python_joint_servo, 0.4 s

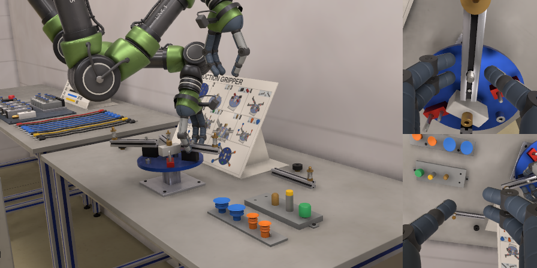R joints 10 4 132 -38 -111 -137, 426 -346 346, 0 0 -100, -26 96 0, 30, tips 0 -24 146, 12 23 147, -12 23 147. L joints -41 25 63 35 -100 72, 435 -165 126, 5 1 -100, -88 -48 -5, 32, tips 0 25 145, 12 -24 147, -12 -24 147. Torso joints 833. Base. Camera -269 -1278 490, 53 81 -25, 83 -56 -5
right.servo_j([0.171, 0.066, 2.299, -0.672, -1.933, -2.394])
right.gripper.move(0.030)
right.move_thumb(0.000, -0.024, 0.146)
right.move_index(0.012, 0.023, 0.147)
right.move_middle(-0.012, 0.023, 0.147)
left.servo_j([-0.720, 0.444, 1.094, 0.616, -1.740, 1.253])
left.gripper.move(0.032)
left.move_thumb(0.000, 0.025, 0.145)
left.move_index(0.012, -0.024, 0.147)
left.move_middle(-0.012, -0.024, 0.147)
torso.move(0.833)
base.move(0.000, 0.000, 0.000)

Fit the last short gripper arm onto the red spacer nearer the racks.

right.servo_j([0.168, 0.066, 2.300, -0.674, -1.934, -2.393])
right.move_thumb(0.000, -0.024, 0.145)
left.servo_j([-0.616, 0.344, 1.385, 0.666, -1.816, 1.472])
left.move_thumb(0.000, 0.024, 0.145)
left.move_middle(-0.012, -0.023, 0.147)
